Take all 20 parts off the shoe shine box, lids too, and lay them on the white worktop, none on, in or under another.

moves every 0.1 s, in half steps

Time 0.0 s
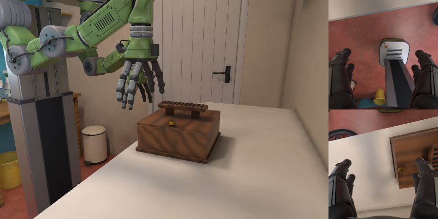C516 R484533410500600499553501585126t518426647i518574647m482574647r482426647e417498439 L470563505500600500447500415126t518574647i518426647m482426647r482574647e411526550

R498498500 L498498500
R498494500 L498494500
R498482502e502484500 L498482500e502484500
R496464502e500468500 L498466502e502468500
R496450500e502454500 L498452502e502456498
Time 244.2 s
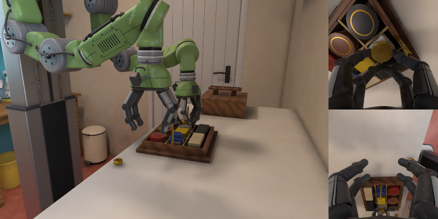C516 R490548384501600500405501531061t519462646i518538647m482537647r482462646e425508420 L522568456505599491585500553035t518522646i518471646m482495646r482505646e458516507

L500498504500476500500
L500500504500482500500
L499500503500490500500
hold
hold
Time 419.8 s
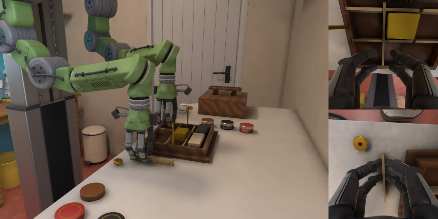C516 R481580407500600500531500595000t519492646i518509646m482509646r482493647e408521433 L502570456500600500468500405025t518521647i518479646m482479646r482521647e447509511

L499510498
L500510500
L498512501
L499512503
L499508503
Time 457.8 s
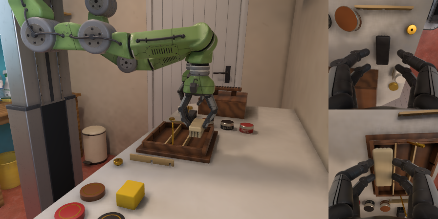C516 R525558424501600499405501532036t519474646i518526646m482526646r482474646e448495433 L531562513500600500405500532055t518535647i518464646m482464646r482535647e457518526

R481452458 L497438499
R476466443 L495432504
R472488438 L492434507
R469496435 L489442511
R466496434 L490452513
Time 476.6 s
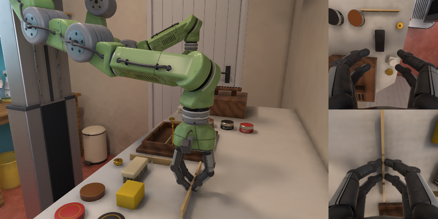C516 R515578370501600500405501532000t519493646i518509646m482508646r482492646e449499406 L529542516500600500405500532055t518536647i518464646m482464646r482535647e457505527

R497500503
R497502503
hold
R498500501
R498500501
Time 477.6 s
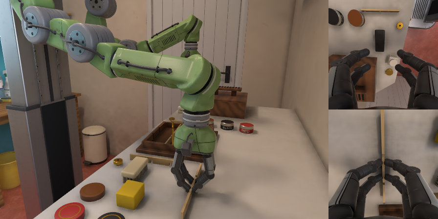C516 R516579370501600500405501532000t519493646i518509646m482508646r482492646e450499406 L529542516500600500405500532055t518536647i518464646m482464646r482535647e457505527

R496498502
hold
Rt500508496i500488495r500513493
hold
hold
hold
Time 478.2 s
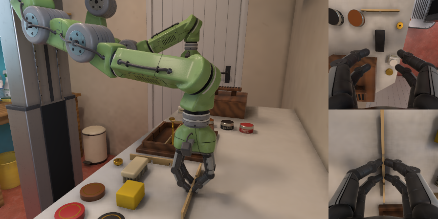C516 R516579370501600500405501532000t519493646i518509646m482508646r482492646e450499406 L529542516500600500405500532055t518536647i518464646m482464646r482535647e457505527

Rt500504498i500494497m500493497r500507497
Rt500501500i500499500m500499500r500501500
Rt500499500i500501500m500501500r500499500
Rt500499500i500502500m500502500r500499500
Rt500498500i500502500m500502500r500498500
Rt500497500i500503500m500503500r500497500
Rt500491500i500508500m500508500r500491500
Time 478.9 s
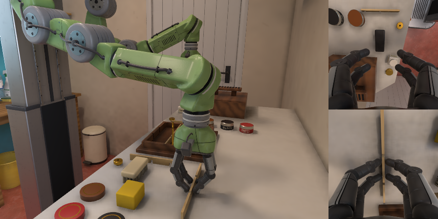C516 R516580370501600500405501532008t519488647i518513646m482512647r482489646e450499406 L529542516500600500405500532055t518536647i518464646m482464646r482535647e457505527

Rt500490500i500509500m500509500r500490500
hold
Rm500504500
hold
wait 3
R497492503
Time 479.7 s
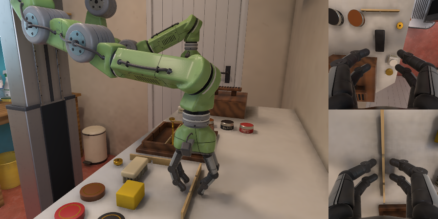C516 R516579370501600500405501532025t519479647i518521646m482521647r482480646e450499406 L529542516500600500405500532055t518536647i518464646m482464646r482535647e457505527

R497482503
R496470502
R496456500
R494462500
R496478500
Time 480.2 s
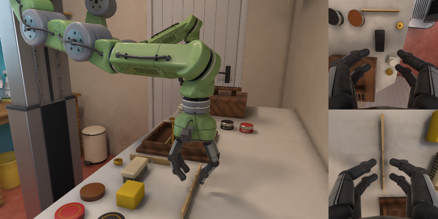C516 R515572370501600500405501532025t519479647i518521646m482521647r482479646e448499407 L529542516500600500405500532055t518536647i518464646m482464646r482535647e457505527

hold
hold
hold
hold
R499478507
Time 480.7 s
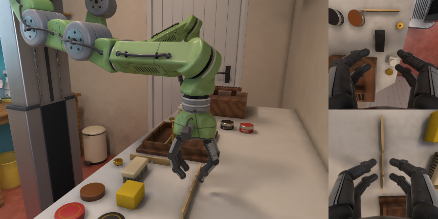C516 R515571370501600500405501532025t519479647i518521646m482521647r482479646e448498407 L529542516500600500405500532055t518536647i518464646m482464646r482535647e457505527

R499456513
R496432523
R493424535
R489434557
R485452575
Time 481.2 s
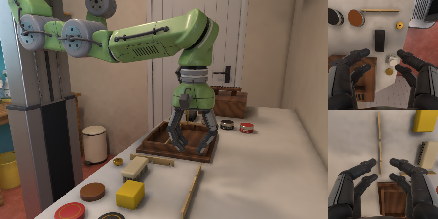C516 R515556378502600499405502532025t519479647i518521646m482521647r482479646e445497412 L529542516500600500405500532055t518536647i518464646m482464646r482535647e457505527

R485462584
R488464587
R488470591
R486478592
R485488590
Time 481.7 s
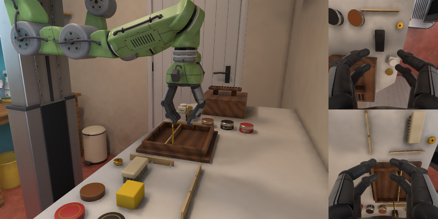C516 R511547401501600499405502532025t519479647i518521646m482521647r482479646e438498424 L529542516500600500405500532055t518536647i518464646m482464646r482535647e457505527

R487494590
R488498591
R489498593
R490498593
R492500592
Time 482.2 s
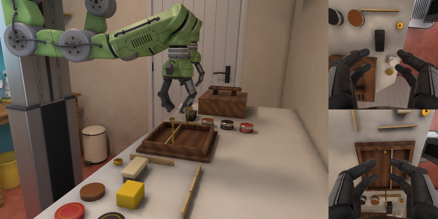C516 R509546425501600499405501532025t519479647i518521646m482521647r482479646e434501434 L529542516500600500405500532055t518536647i518464646m482464646r482535647e457505527

R489508589
R487520583
R487548564e487524521
R491570541
R494576518
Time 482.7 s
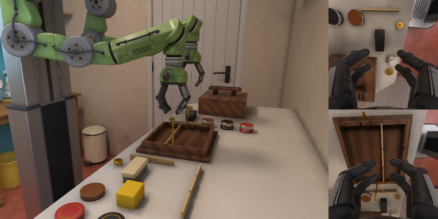C516 R506556444500600499405500532025t519479647i518521646m482521647r482479646e431507441 L529542517500600500405500532055t518536647i518464646m482464646r482535647e457505527

R501566502
R501552497
R500536500
R498516501
hold
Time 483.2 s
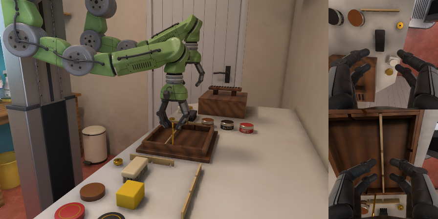C516 R507568445500600500405500532025t519479647i518521646m482521647r482479646e430512441 L529542516500600500405500532055t518536647i518464646m482464646r482535647e457505527

hold
R497502499
R499508498
R501512497
R499512498
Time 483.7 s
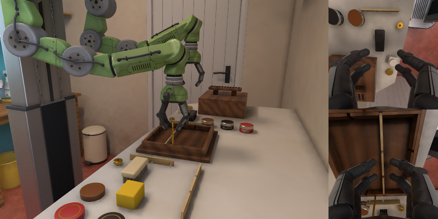C516 R507570445500600500405501532025t519479647i518521646m482521647r482479646e430513441 L529542516500600500405500532055t518536647i518464646m482464646r482535647e457505527

R497510499
R497508499
R497510499
R499512498
R499512498
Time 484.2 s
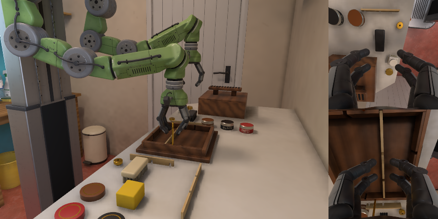C516 R507573445500600500405500532025t519479647i518521646m482521647r482479646e430514441 L529542517500600500405500532055t518536647i518464646m482464646r482535647e457505527

R499510498
R499510498
R497510499
R498510501
R498510501
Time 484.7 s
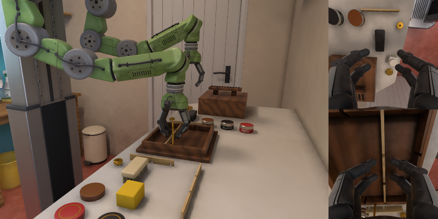C516 R508576445500600500405501532025t519479647i518521646m482521647r482479646e431515441 L529542516500600500405500532055t518536647i518464646m482464646r482535647e457505527

hold
hold
hold
Rt500502500i500499500m500498500r500501500
Rt500505500i500496500m500495500r500505500
Rm500495500
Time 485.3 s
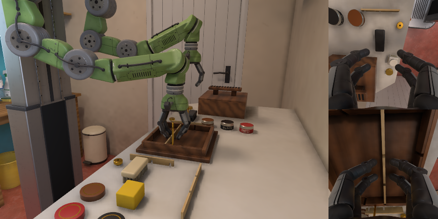C516 R508577445501600500405501532022t519482647i518520646m482519647r482481646e431515441 L529542516500600500405500532055t518536647i518464646m482464646r482535647e457505527

Rt500505500i500496500m500495500r500505500
Rt500505500i500496500m500495500r500505500
Rt500505500i500496500m500495500r500505500
Rt500505500i500496500m500495500r500505500
Rt500505500i500496500m500495500r500505500
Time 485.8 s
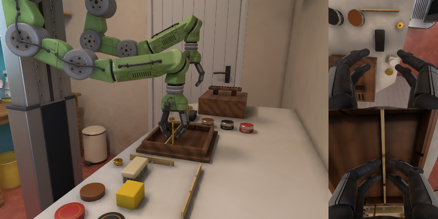C516 R508577445501600500405501532008t519490647i518514646m482512647r482488647e431515441 L529542516500600500405500532055t518536647i518464646m482464646r482535647e457505527

Rt500505500i500496500m500495500r500505500
Rt500503500i500495500m500499500r500505500
Rt500499500i500495500m500500499r500505500
Rt500503498i500497498m500494497r500504498
Rt500507497i500492496m500488495r500508496
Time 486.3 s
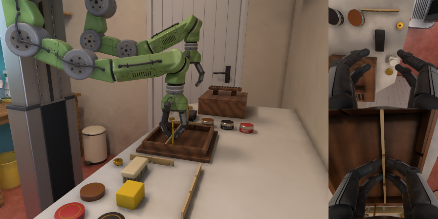C516 R508577445501600500405501532002t519492647i518510647m482510647r482493647e431515441 L529542517500600500405500532055t518536647i518464646m482464646r482535647e457505527

Rt500511495i500488494m500484493r500512493
Rr500513494
Rm500485494
R497494499i500488495
R497492499r500512494
R497490499
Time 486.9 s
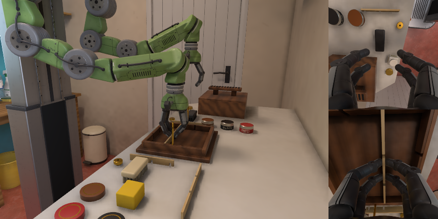C516 R508576445501600500405501531000t519493646i518510646m482509647r482493646e431515441 L529542517500600500405500532055t518536647i518464646m482464646r482535647e457505527

R496490500
R498490501
R498488501
R498486501
R498488501
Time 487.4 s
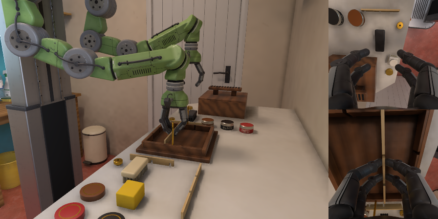C516 R508573445501600500405501532000t519493646i518509646m482509647r482493646e431514441 L529542516500600500405500532055t518536647i518464646m482464646r482535647e457505527

R498488501
R498486501
R498486501
R499486498
R499486498
